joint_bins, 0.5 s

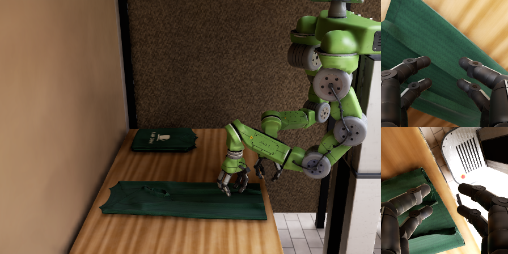R joints -41 -54 49 106 135 127 20, 228 -71 887, 0 0 -100, -91 41 0, 38, tips 18 -27 147, 18 27 147, -18 27 147, -18 -27 147. L joints -22 -25 46 89 50 -136 -75, 392 76 905, 5 -1 -100, 84 54 4, 39, tips 18 27 147, 18 -27 146, -18 -27 147, -18 27 147. Torso joints 797. Base. Camera 471 1455 1731, 5 -93 -37, -100 -5 -3

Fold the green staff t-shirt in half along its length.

153 129 144 114 126 132 59 77 128 128 128 128 128 128 128 128 128 128 128 128 123 98 125 161 132 123 84 78 128 128 128 128 128 128 128 128 128 128 128 128 128 128 128 128
